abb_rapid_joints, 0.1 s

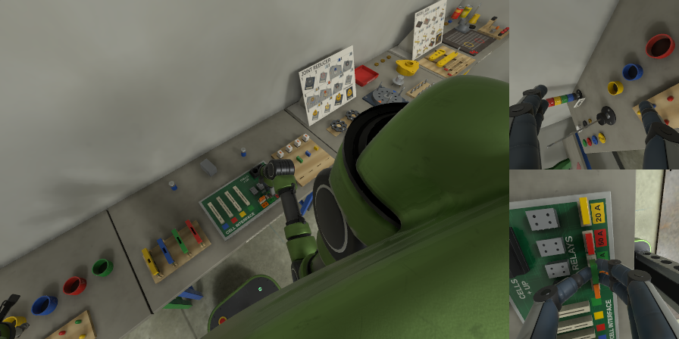R joints 27 -11 106 15 -65 153, 400 -359 64, -12 1 -99, -99 3 12, 2, tips 0 -10 144, 12 9 147, -12 10 146. L joints 36 1 120 0 -109 0, 473 511 248, 63 47 -62, -50 -37 -78, 126, tips 0 75 145, 12 -74 147, -12 -74 147. Torso joints 775. Base. Head -37 57. Camera 88 -42 927, 43 -33 -84, -60 -80 0
T_ROB_R: MoveAbsJ [26.6,-11.3,106.4,14.7,-65.4,152.6], vmax, fine, tool0;
T_ROB_R: g_MoveTo 2.4;
T_ROB_R: Set_thumb [0.0,-9.6,144.2];
T_ROB_R: Set_index [11.5,9.4,146.5];
T_ROB_R: Set_middle [-11.5,10.2,146.3];
T_ROB_L: MoveAbsJ [36.5,0.6,119.8,-0.1,-108.9,0.2], vmax, fine, tool0;
T_ROB_L: g_MoveTo 126.1;
T_ROB_L: Set_thumb [0.0,75.2,145.4];
T_ROB_L: Set_index [11.5,-74.1,146.5];
T_ROB_L: Set_middle [-11.5,-74.1,146.5];
Set_torso [774.6];
Set_base [0.0,0.0,0.0];
Set_head [-37.1,57.3];

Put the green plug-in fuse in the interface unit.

T_ROB_R: MoveAbsJ [26.4,-11.3,105.3,14.8,-64.3,152.4], vmax, fine, tool0;
T_ROB_R: g_MoveTo 0.0;
T_ROB_R: Set_thumb [0.0,16.1,129.4];
T_ROB_R: Set_index [11.5,-14.0,134.1];
T_ROB_R: Set_middle [-11.5,-11.7,134.5];
Set_head [-37.0,57.3];
